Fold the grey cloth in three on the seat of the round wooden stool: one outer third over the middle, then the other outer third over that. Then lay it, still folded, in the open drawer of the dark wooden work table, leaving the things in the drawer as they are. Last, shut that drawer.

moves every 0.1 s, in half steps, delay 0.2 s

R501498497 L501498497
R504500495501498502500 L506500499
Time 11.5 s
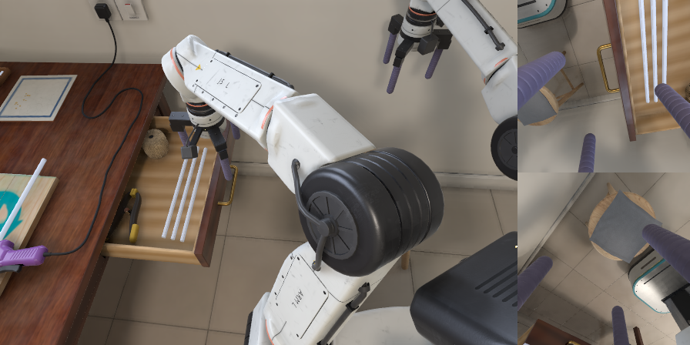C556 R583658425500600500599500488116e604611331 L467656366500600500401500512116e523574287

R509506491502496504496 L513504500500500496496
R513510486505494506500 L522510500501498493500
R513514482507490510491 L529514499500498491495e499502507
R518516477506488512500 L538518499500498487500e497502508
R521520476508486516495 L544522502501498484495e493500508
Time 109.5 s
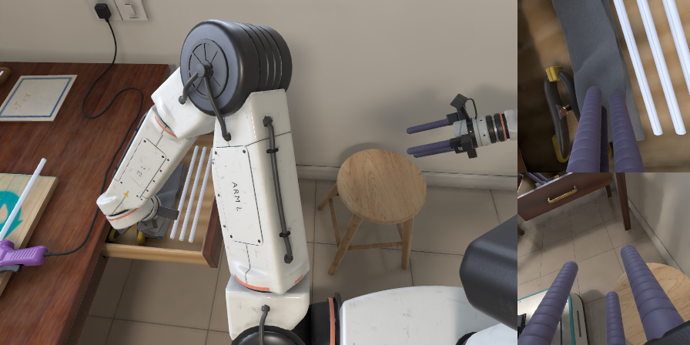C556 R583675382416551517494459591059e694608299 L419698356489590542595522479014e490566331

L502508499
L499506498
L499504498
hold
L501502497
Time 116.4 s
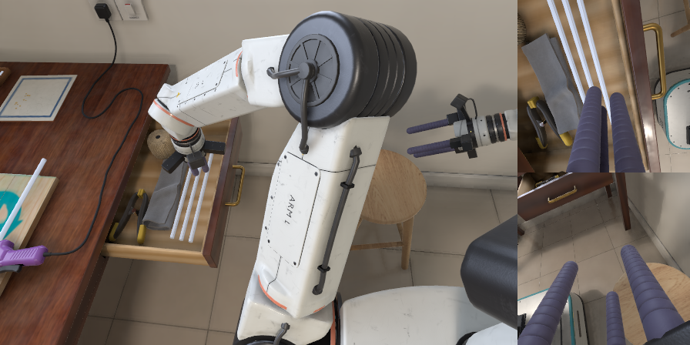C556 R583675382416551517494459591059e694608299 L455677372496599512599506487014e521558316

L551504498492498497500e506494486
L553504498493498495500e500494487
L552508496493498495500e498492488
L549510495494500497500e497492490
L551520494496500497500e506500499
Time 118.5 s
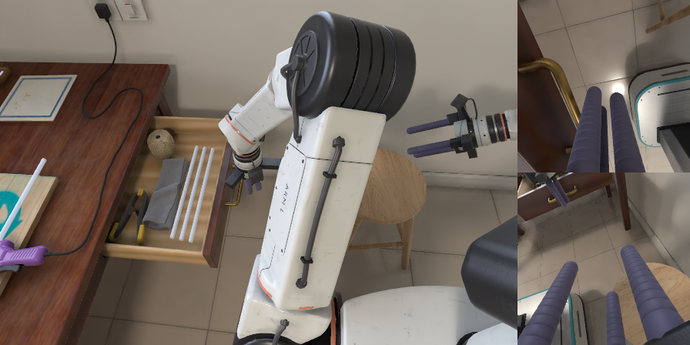C556 R583675382415551517494459591059e694608298 L482700371500600500599500489014e520561320

L488498499
L491500500
L491500500
L491498500
L488498502
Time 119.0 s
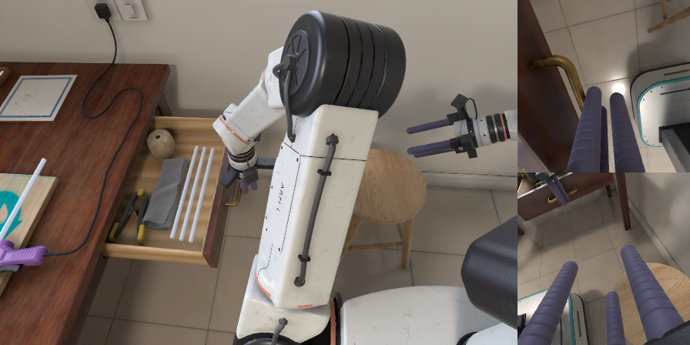C556 R583675382415551517494459591059e694608298 L480700371500600500599500489014e518561321

L485498501
L480498501
L479498502
L476498501
L471498501
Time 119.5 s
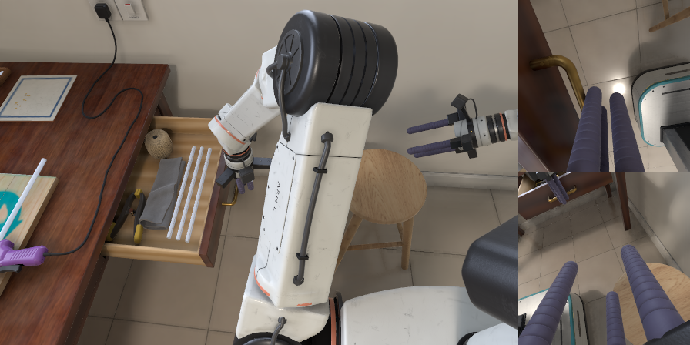C556 R583675382415551517494459591059e694608299 L476700372500600500599500489014e516561322

L467498501
L467498501
R499498498 L467498501
L467498501
L467498501
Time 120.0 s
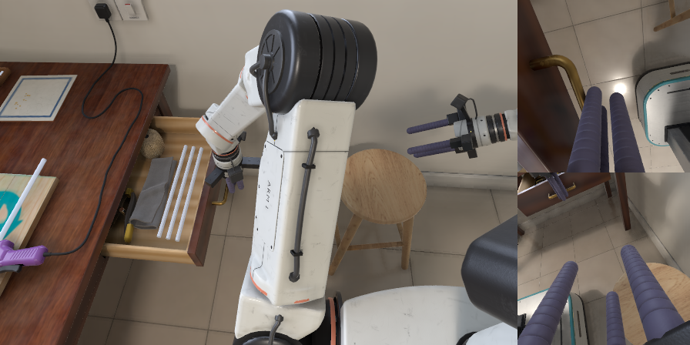C556 R583675382416551517494459591059e694608298 L469700372500600500599500489013e510561324

L467500501499500503500
L467500501500500504500
L468498503501500506500
L466498504501500506500
L466498504501500506500
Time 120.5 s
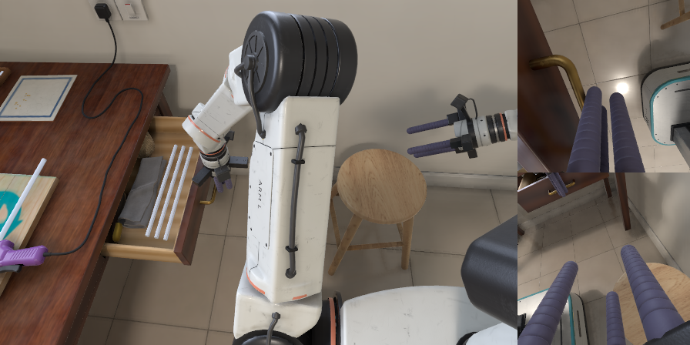C556 R583675382416551517494459591059e694608298 L461700373498600500599502489013e507563327

L466500504501500506500
L468500503501500506500
L468500503501500506500
L466500504
L465500502500502504500
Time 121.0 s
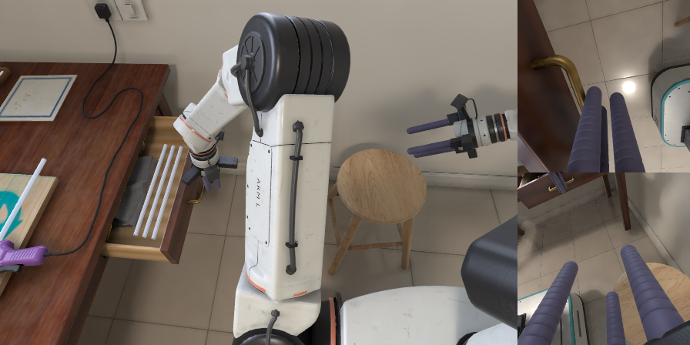C556 R583675382416551517494459591059e694608298 L452701374492600501599508489014e506565329

L467500501501502506500
L468500503503500505500
L468500503503500505500
L467498501501500506500
L467498501
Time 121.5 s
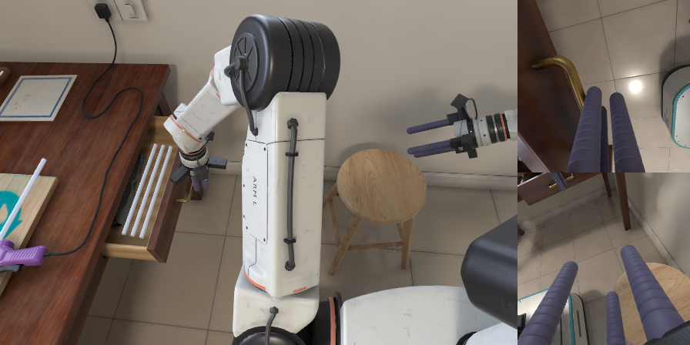C556 R583675382416551517494459591059e694608298 L444701375488599502599512489014e503566331

L465498502500500504500
L465498502501500506500
L468498503501500506500
L470500502501500506500
L468500503501500506500
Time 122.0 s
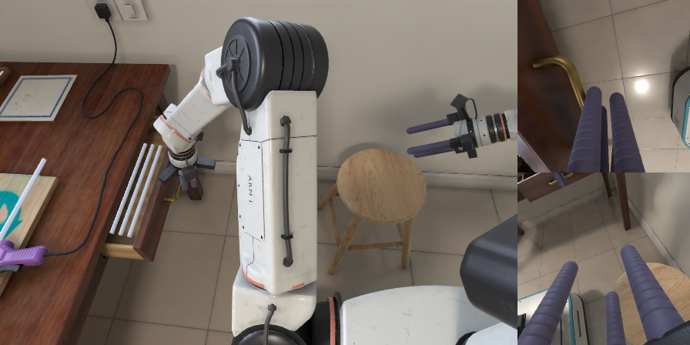C556 R583675382416551517494459591059e694608298 L434701377483599502598517489014e501568334

L468500503500500504500
L470498502500500504500
L473498500500500504500
L476498501502502504500
L480498501502502504500
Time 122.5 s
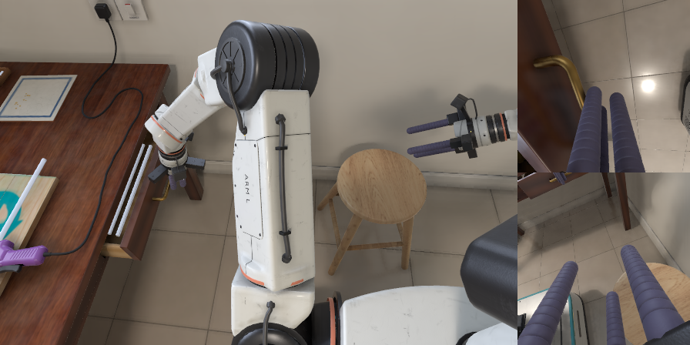C556 R583675382416551517494459591059e694608298 L427701377479598502597521489013e498570336

L482496500500500504500
L484496499
L488496499501500502500
L491496500
hold
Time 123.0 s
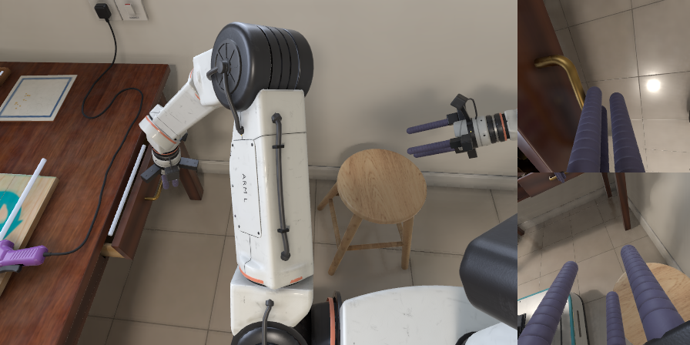C556 R583675382416551517494459591059e694608298 L422701378477597503597524489013e497571337

hold
hold
L497496499501500502500
L493498499500500504500
L489498501500500504500
L488498499500500504500
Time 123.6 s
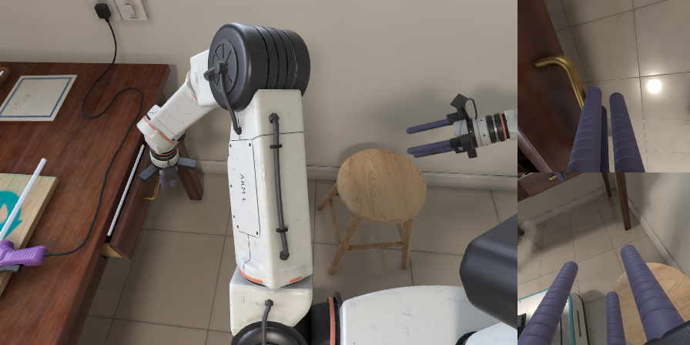C556 R583675382416551517494459591059e694608298 L421701378476597503596524489013e497572337

L487498500500500504500
L487498500501500506500
L487498500
L488498502500500504500
L486498503501500506500
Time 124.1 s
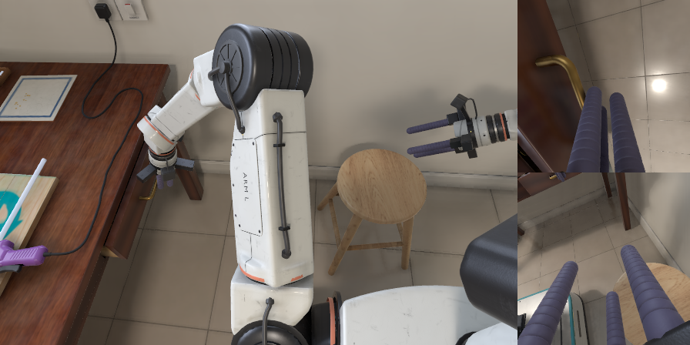C556 R583675382416551517494459591059e694608298 L418701378471596504595529489013e498573338

L488498502
L487500500502500504500
L485500501501500506500
L487500500
L488498499500502504500
